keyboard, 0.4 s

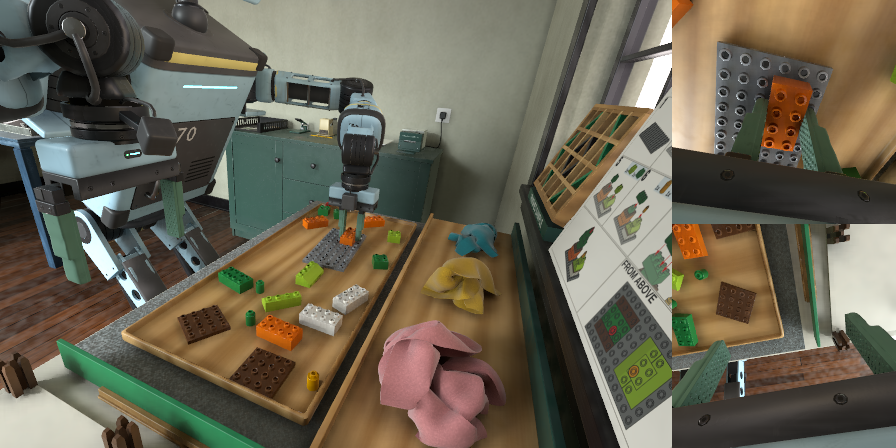R -216 184 335, 0 100 0, -37 0 -93, 110. L 60 343 753, 0 100 -1, 94 0 -34, 31. Base. Camera 373, 3 39 92, 100 -7 0

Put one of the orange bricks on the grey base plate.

L> r2 z14
